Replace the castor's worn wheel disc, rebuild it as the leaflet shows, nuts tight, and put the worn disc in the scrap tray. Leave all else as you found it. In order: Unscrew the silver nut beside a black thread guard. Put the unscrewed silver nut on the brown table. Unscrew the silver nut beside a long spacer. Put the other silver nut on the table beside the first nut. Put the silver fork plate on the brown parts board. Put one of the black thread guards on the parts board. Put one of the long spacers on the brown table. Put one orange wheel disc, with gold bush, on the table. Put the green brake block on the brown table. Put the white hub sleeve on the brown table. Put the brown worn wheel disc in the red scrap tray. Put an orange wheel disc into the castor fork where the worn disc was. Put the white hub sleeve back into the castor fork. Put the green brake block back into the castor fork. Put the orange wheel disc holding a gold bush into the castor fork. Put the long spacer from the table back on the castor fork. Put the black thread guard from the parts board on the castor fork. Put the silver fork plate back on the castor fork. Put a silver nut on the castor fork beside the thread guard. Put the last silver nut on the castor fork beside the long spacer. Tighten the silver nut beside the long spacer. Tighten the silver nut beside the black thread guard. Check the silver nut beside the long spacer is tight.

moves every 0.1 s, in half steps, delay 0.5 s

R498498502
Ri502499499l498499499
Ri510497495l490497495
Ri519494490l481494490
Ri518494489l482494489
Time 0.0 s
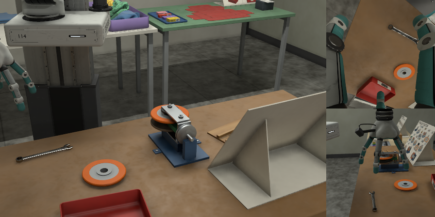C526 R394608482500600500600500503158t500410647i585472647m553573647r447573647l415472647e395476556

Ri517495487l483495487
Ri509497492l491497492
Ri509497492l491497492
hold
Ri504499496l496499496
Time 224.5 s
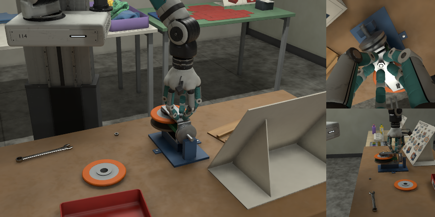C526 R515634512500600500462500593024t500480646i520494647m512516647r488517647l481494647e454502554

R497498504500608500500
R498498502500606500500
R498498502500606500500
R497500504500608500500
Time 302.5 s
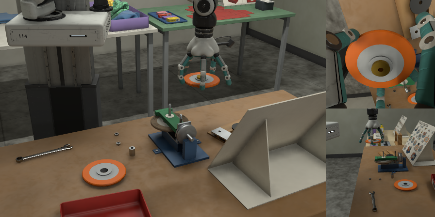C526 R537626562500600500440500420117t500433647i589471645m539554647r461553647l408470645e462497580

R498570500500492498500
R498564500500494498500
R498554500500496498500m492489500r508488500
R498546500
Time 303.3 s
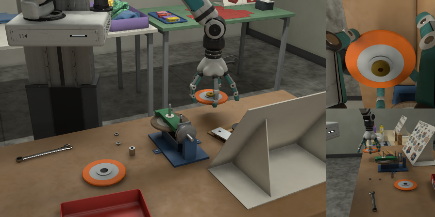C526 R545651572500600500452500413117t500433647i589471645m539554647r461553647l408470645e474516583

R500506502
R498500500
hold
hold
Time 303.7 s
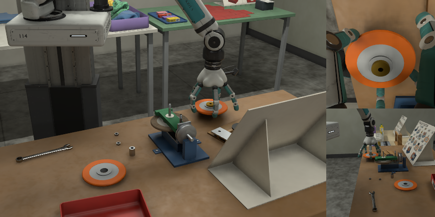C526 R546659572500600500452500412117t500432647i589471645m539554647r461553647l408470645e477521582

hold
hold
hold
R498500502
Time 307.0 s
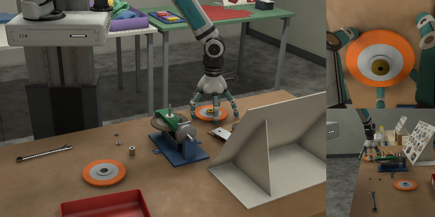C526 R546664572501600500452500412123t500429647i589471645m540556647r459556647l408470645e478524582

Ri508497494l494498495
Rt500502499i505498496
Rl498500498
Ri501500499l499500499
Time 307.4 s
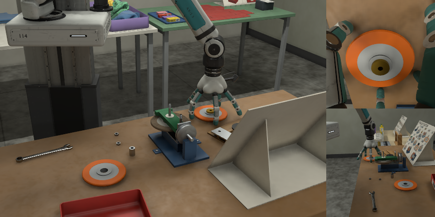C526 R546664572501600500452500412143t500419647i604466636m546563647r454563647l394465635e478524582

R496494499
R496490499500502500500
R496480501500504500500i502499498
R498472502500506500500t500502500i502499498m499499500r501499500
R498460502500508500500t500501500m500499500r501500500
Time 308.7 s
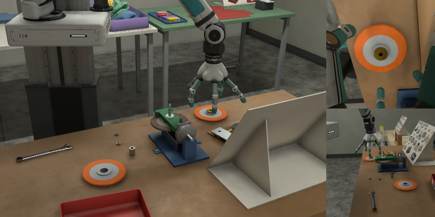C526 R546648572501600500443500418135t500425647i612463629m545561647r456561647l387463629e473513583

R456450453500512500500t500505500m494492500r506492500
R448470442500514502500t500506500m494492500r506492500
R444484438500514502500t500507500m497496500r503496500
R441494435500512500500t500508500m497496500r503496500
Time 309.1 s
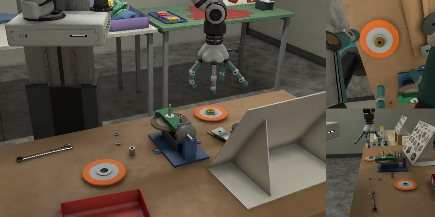C526 R544630570501600500435500424113t500435647i613463629m538552647r462552647l388464630e466502583

R436498436500512500500t500509500m496495500r504495500
R435498442500512502500t500510500m495492500r506493500
R439496447498512502500t500510500m496495500r504495500
R441496447498512500500t500505500m497495500r503495500
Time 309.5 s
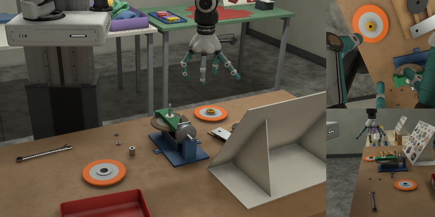C526 R534623558500600500428500431093t500442647i613463629m531543647r469543647l388464630e458494578

R443496445500514500500t500505500m496495500r503495500
R445500446500514500500t500503499m498497499r502497499l499500499
R452508451500512500500t500508498i497501503m496494498r504495498l501500501
R463522464500512502500t500502500i500500501m499499500r501499500l499499499
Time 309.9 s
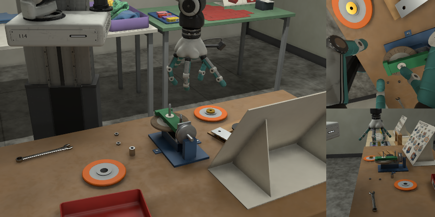C526 R521623545500600500422500437075t500455647i613463629m527537647r474537647l388464630e451490573

R475534478500510502500t500503499i499500501m498497499r502497499l499499499
R487536490498508500500t500499501i501500499m501501501r499501501l498499498
R495530495498508500500t500499501l499500499
R496520499
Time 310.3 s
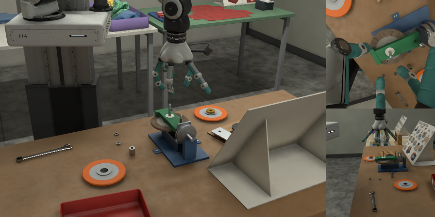C526 R509624534501600500416501445063t500461646i612463629m523532646r477532646l389464631e446487567

R498510500500502500500i502499498
hold
hold
R498498502i501500499
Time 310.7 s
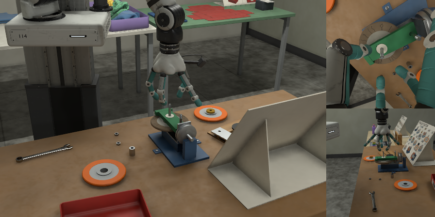C526 R506631530500600500413500451061t500462646i611464631m523531647r477531647l388463630e448491564

hold
hold
R498502502
R498506502i502499498
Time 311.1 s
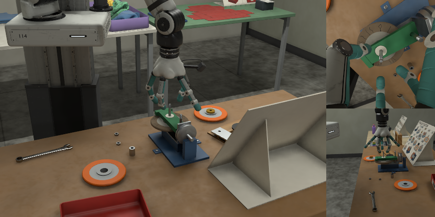C526 R506633530500600500412500452062t500461647i613463629m523532647r477532647l387463629e449492563

R498510502
R498516502
R498526502
R498534502
R498536502
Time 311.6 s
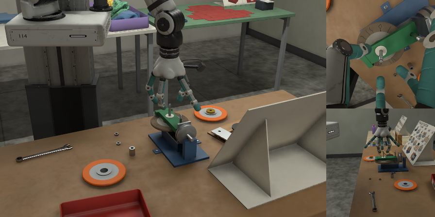C526 R506633530500600500412500452062t500461647i611464631m523532647r477532647l387463629e450492563

R498534502
R500526502
R498518502
R498512502
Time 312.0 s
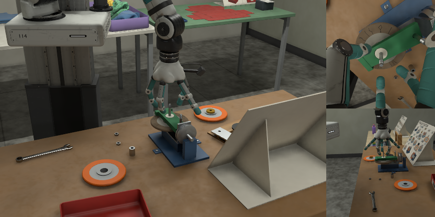C526 R506638530500600500412500452062t500461647i613463629m523532647r477532647l387463629e452495561

R498508502
hold
hold
hold
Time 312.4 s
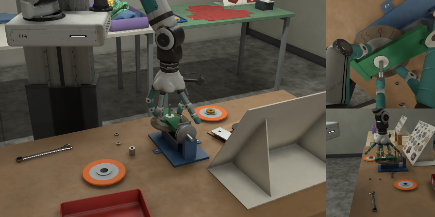C526 R507645530500600500412500452062t500461647i613463629m523532647r477532647l387463629e455499560

Rt500504500m497497500r502497500
Rt500505500m496495500r503496500
Rt500505500r503496500
Rt500505500m497495500r503496500
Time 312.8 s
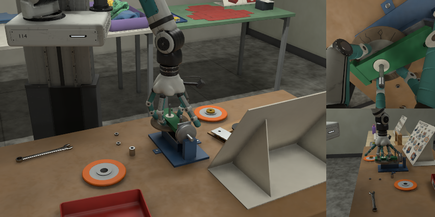C526 R506647530500600500412500452062t500461647i613463629m523532647r477532647l387463629e456500559

Rt500505500m497496500r503496500
Rt500503499i499500501m498497499r502497499l501500501
Rt500509496i497501503m495492496r505494497l504501504
Rt500514494i494502506m492488494r507491495l506502505
Rt500514494i493503507m492488494r506491496l506502506
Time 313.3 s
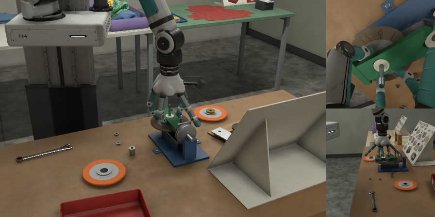C526 R506647530500600500412500452050t500467647i613463629m520527647r480527647l387463629e456500559

Rt500514494i493503506m492487494l506502505
Ri493502505r505491496l506502505
Ri495501504m494487495l506502505
Rl505502504
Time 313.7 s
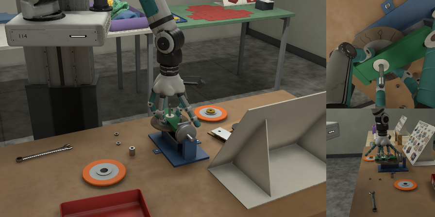C526 R506647530500600500412500452043t500470646i610464631m518525646r484523645l391464632e456500559

hold
hold
R498496500
R498492500
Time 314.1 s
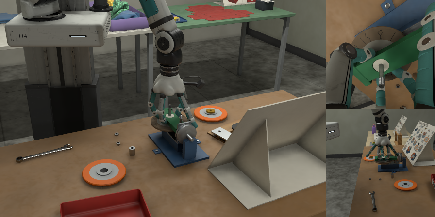C526 R506647530500600500412500452042t500471646i600468640m516525646r484523645l398467638e456500559

R498490500
R498488502
R498488502i499501500m495486494r504491496
R497486504
R497486504i498501501
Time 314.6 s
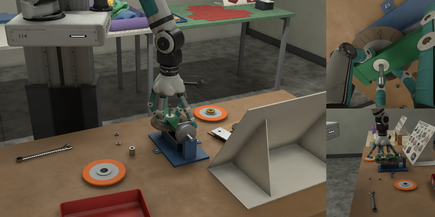C526 R506646530500600500412500452042t500471646i600467640m517525646r484523645l401468641e455500559

R500486502i494502503m496486494
R500488502
R498486502i494502503
R498488502i495502502r503491497
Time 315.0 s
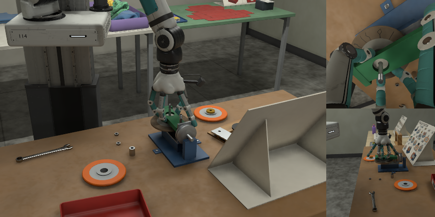C526 R506644530500600500412500452042t500471646i599468640m517525646r484523645l401468641e454498560

hold
hold
hold
R498496502
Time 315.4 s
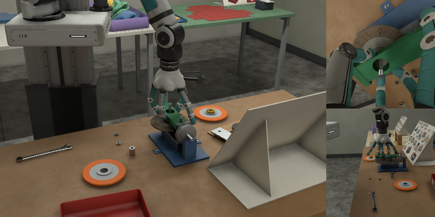C526 R507642530500600500412500452041t500471646i594470643m517525646r484522645l401468641e453497561

R498492502
R497488504m497485494r503491496
R497486504
R498484502
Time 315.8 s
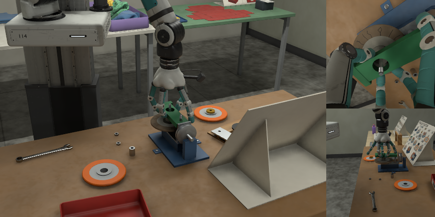C526 R507641530500600500412500452041t500471646i589471645m516525646r484522645l401468641e453497561

R498484502
R497484504
R497486504
R497486504
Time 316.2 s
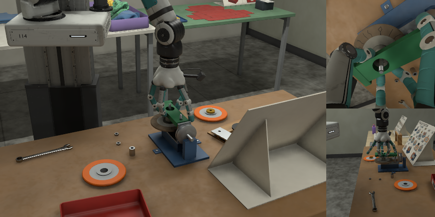C526 R506640530500600500412500452041t500470646i589471645m517524646r484522645l401468641e452496561

R497484504
R497484504t500515493m498485494r502491497
R497486504
R497484504
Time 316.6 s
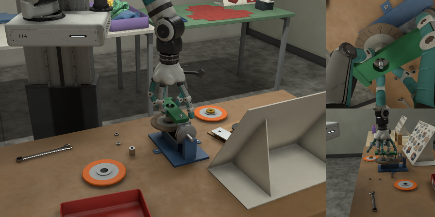C526 R506637530500600500412500452041t500470646i589471645m517524646r485522645l401468641e451494562

R497482504
R497498504
Rr501490496
hold
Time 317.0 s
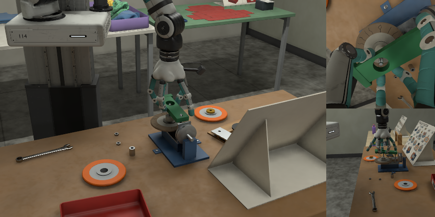C526 R506635530500600500412500452041t500470646i589471645m517524647r485522645l401468641e450493563

hold
hold
hold
R499500504498500498500m498485494r500490497
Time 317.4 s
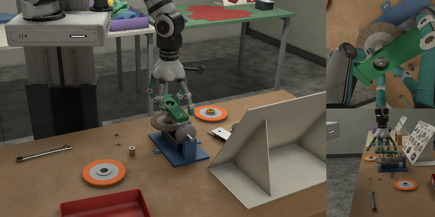C526 R506635530500600500412500452041t500470646i589471645m517524646r485522645l401468641e450493563

R499500504494500497500
R500498502494500497500
R498498502494500497500
R498498502494500497500
R500496502494500497500
R500496502496500497500
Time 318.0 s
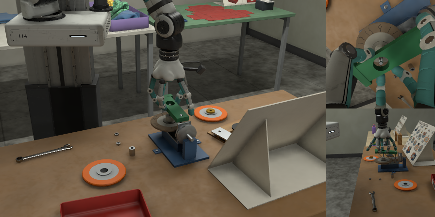C526 R506635530501600499412500452041t500470646i589471645m517524646r484522645l401468641e450492563

hold
R498498500m500485495r500491497
hold
hold
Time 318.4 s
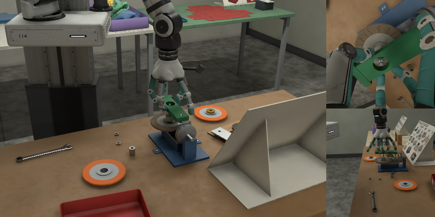C526 R506635530502600495412500453041t500470646i589471645m517524646r484522645l401468641e450492564

R498496502498502500500
hold
R498496502
R498494502
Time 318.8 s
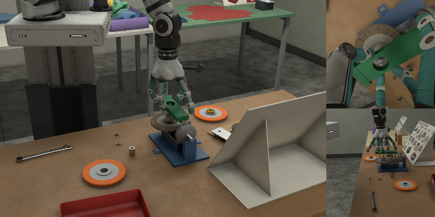C526 R506635530503600494412500453041t500470646i589471645m517523646r484522645l401468641e450492564

R498492502498500498500
R498490502
R498490502496500499500
R496492501
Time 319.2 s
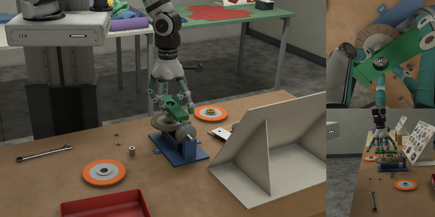C526 R506635530503600493411499454041t500470646i589471645m517523646r484522645l401468641e450491565

R498492502498500498500
R498490502
R498490502
R498490502
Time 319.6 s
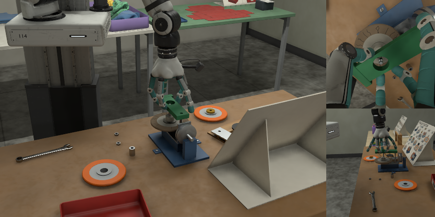C526 R506634530504600492411500454041t500470646i589471645m518523646r484522645l401468641e449490565

R498488502
R498488502r498491497
R498488502
R497490504
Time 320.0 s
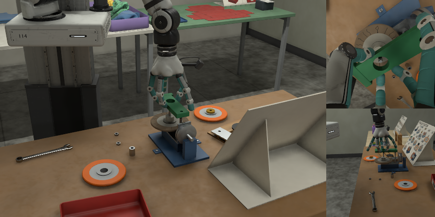C526 R506632530504600491411500454041t500470646i589471645m518523646r484522645l401468641e448489566

hold
R498496502
hold
hold
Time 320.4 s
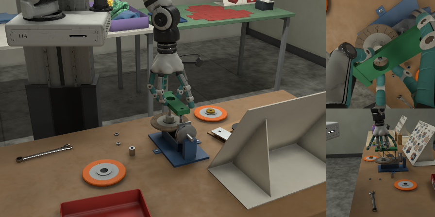C526 R506630530504600491411500454041t500470646i589471645m518523646r485522645l401468641e447488567

hold
R498492500
R498488500
R494482499
R488478500
R476482499r497491498
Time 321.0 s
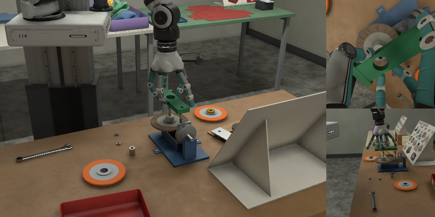C526 R506629530504600491411500454041t500470646i589471645m518523646r484522645l401468641e446488567

R462488497500502500500
R448492495
R443494492
R435500491502500502500
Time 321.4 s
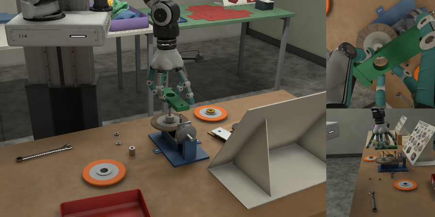C526 R505626530504600491411500454041t500470646i589471645m518523646r484522645l401468641e444486568

R427502490
R421502487
R417498486
R415500488502500500500
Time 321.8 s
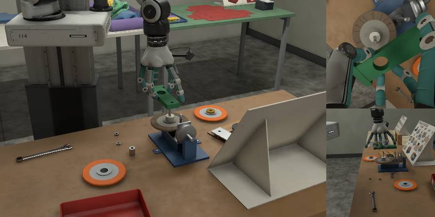C526 R496625529504600491411500455041t500470646i589471645m518523646r484522645l401468641e439483568

R415500488
R417500486
R419502487500500502500
R419508485
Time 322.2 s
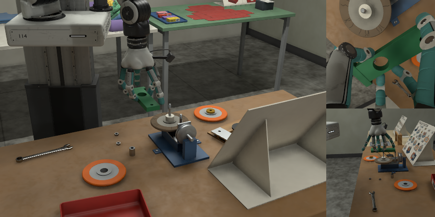C526 R480626526504600492411500455041t500470646i589471645m518523646r484522645l401468641e431479566

R421518485502502502500m499487495r497490497
R429532488
R436546493
R454560496500500502500
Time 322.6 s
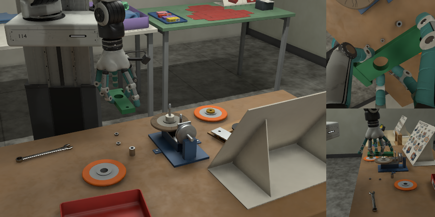C526 R462626522504600493411500455041t500470646i589471645m518523646r484522645l401468641e423476565

R473568494
R489570494
R496566497502500500500
R500558502
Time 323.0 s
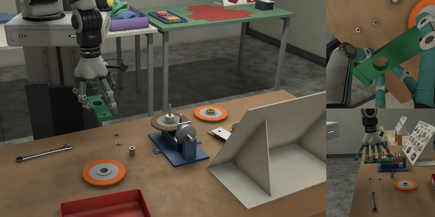C526 R447633519503600494410500456041t500470646i589471645m518523646r484521645l401468641e420478558

R499548506
R499538506
R499530504
R498522502
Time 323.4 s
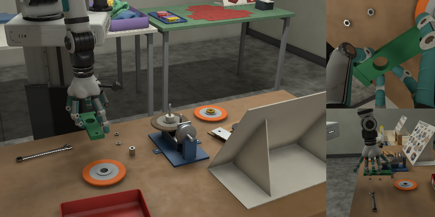C526 R444648518502600496410500456041t500470646i589471645m518523646r484521645l401468641e427488546

R498516500
hold
R498500502
hold
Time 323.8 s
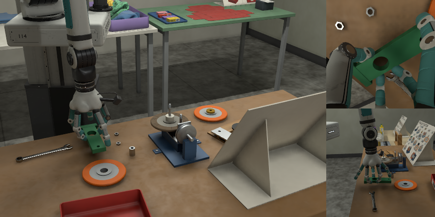C526 R444658519502600496410500455041t500470646i589471645m518523646r484521645l401468641e431496539

hold
hold
R500500502
R500502502
